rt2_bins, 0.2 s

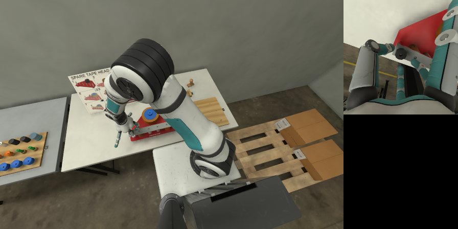R 372 347 1004, -1 -1 -100, -48 -88 1, 55, tips 0 -36 147, 112 -37 130, 21 28 147, -21 28 147, -112 -37 130. Base. Head -15 61. Camera 5 172 1777, 47 -13 -87, -26 -97 0

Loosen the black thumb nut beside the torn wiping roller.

0 128 127 116 128 128 128 182 128 131 128 128 128 128 126 126 128 130 126 128 128 128 128 128 128 128 128 128
